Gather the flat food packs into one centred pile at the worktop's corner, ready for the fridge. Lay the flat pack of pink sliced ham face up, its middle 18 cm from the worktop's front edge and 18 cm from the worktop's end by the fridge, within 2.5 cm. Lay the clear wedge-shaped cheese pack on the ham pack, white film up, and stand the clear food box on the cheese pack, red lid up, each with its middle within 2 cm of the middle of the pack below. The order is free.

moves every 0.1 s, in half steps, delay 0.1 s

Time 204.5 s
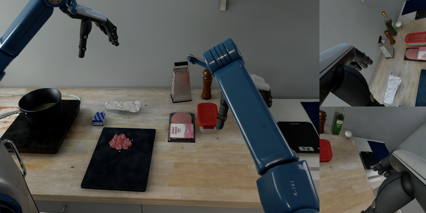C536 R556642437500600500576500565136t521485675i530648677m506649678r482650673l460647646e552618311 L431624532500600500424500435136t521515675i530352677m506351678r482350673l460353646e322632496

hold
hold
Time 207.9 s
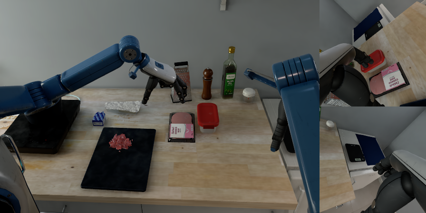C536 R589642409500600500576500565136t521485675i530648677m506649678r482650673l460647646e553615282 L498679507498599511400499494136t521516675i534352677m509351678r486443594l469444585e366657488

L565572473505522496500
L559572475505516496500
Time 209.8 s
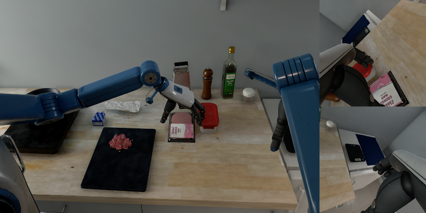C536 R589641409500600500576500565136t521485675i530648677m506649678r482650673l460647646e553615282 L515702501501599514400500508136t521515675i534352677m509351678r486443594l469444585e379665480

L492522499500502500500t500496501m500505500
L487544500t500495501i500501500m500501500
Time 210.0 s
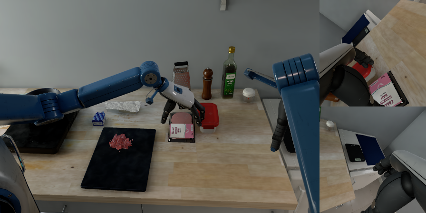C536 R589641409500600500576500565136t521485675i530648677m506649678r482650673l460647646e553615282 L515703501501599514400500508136t521513676i534356678m509354678r486443594l469444585e379665480

L489564499t500498501i499500500m500502500
L489572499i500501500
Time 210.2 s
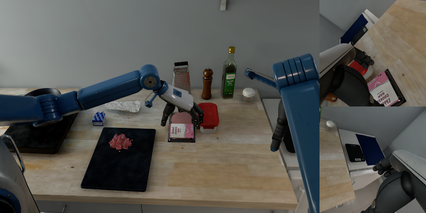C536 R589641409500600500576500565136t521485675i530648677m506649678r482650673l460647646e553615282 L514708501501599514400500509134t521510676i534356678m509355678r486443594l469444585e378667479

L493564498i500501500
L496546501
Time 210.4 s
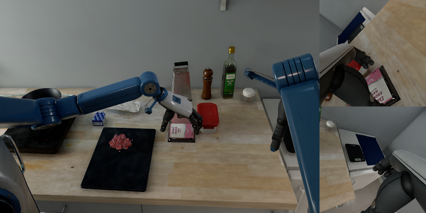C536 R589641409500600500576500565136t521485675i530648677m506649678r482650673l460647646e553615282 L513717501501599514400500509133t521511677i534357678m509356678r486443594l469444585e376670477

L496534498
L497518500
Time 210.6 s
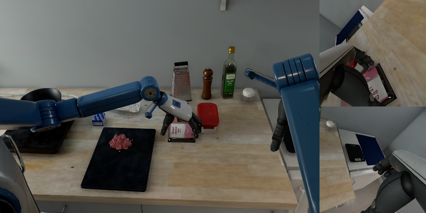C536 R589641409500600500576500565136t521485675i530648677m506649678r482650673l460647646e553615282 L513721501501599514400500509133t521511677i534357678m509356678r486443594l469444585e376671476

hold
hold
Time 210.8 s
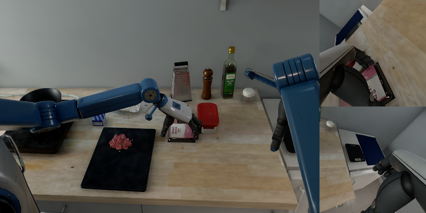C536 R589641409500600500576500565136t521485675i530648677m506649678r482650673l460647646e553615282 L513722501501599514400500509133t521511677i534357678m509356678r486443594l469444585e376672476

hold
Lm500501500
Lt500497500m500504500
Lt500493500m500508500
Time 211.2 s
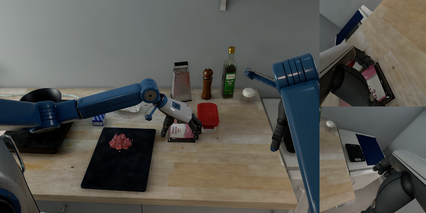C536 R589641409500600500576500565136t521485675i530648677m506649678r482650673l460647646e553615282 L513722501501599514400500509132t521510677i534357678m509357678r486443594l469444585e375672476

Lt500491500m500510500
Lt500490499m500511500
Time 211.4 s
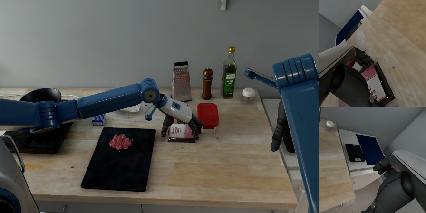C536 R589641409500600500576500565136t521485675i530648677m506649678r482650673l460647646e553615282 L513722501501599514400500509127t521507677i534357678m509360678r486443594l469444585e375672476

Lt500490500m500511500
Lt500501500i500501500m500501500
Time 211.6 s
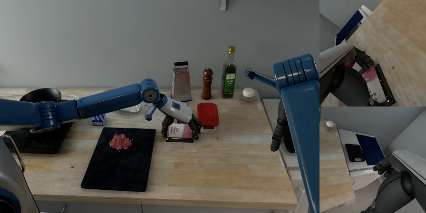C536 R589641409500600500576500565136t521485675i530648677m506649678r482650673l460647646e553615282 L513722501501599514400500509118t521501677i534357678m509367678r486443594l469444585e375672476

Lt500497501i500503501m500502500r500500499l501500499
Lt500492501i500505501m500504500r500500496l501500496
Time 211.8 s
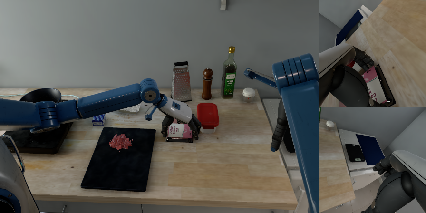C536 R589641409500600500576500565136t521485675i530648677m506649678r482650673l460647646e553615282 L513722501501599514400500509117t521501677i534358678m509368678r486443594l470444584e375672476

Lt500488501i500506501m500505500r500500496
Lr500500496l501499496
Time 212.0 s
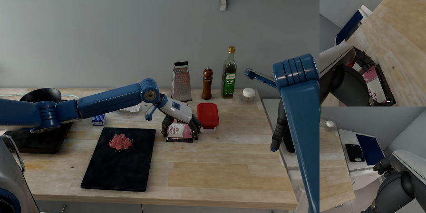C536 R589641409500600500576500565136t521485675i530648677m506649678r482650673l460647646e553615282 L513722501501599514400500509113t521499677i534361679m509368678r486443591l470444582e375672476

Lt500490501i500503500m500507500r500500496l501499496
Lm500508500r500499496
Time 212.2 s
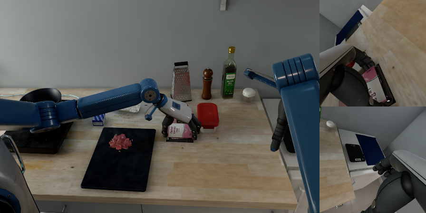C536 R589641409500600500576500565136t521485675i530648677m506649678r482650673l460647646e553615282 L513722501501599514400500509111t522498677i534364679m509367678r486443588l470443579e375672476

Lr500499496l500499497
Lr500499496l500499497
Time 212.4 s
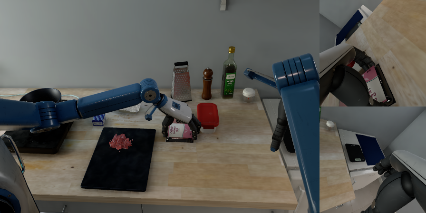C536 R589641409500600500576500565136t521485675i530648677m506649678r482650673l460647646e553615282 L513722501501599514400500509111t522498677i533364679m509367678r486443586l470443578e376672476

Lt500490501m500508500r500499496l500499497
L498500494
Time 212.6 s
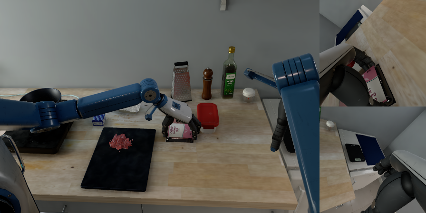C536 R589641409500600500576500565136t521485675i530648677m506649678r482650673l460647646e553615282 L513722501501599514400500509111t522498677i533364679m509367678r486442583l470442575e376672476

L498500481r499499497l500499497
L498500464
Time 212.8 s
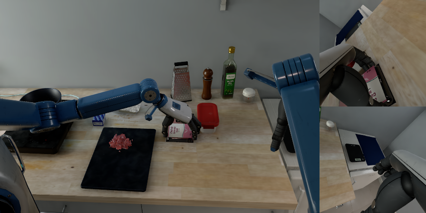C536 R589641409500600500576500565136t521485675i530648677m506649678r482650673l460647646e553615282 L513722500501599514400500509111t521498677i533364679m509367678r486442582l469442574e375672475

L495500444r499498498l500499498
L494500426
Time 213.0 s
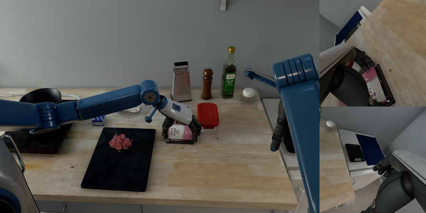C536 R589641409500600500576500565136t521485675i530648677m506649678r482650673l460647646e553615282 L513722497501599514400500509111t521498677i533364679m509367678r486441580l469441573e375673475

L490498412
L488500403
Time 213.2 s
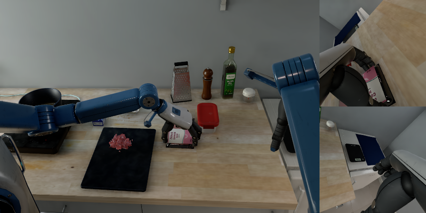C536 R589641409500600500576500565136t521485675i530648677m506649678r482650673l460647646e553615282 L513722489501599514400500509111t521498677i533364679m509367678r485440580l469441572e374675474

L489500397r500498499
L494500396
